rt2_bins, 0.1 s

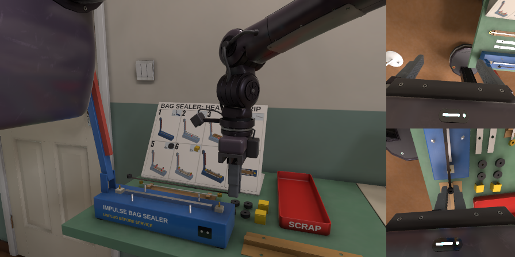R 357 -266 119, 0 0 -100, 100 -2 0, 12. L 494 289 347, 0 0 -100, 0 -100 0, 110. Base. Camera -130 -349 341, 92 33 -18, 34 -94 0

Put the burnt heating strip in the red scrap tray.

0 127 118 128 128 128 123 254 128 128 128 128 128 128 0 128 128 128
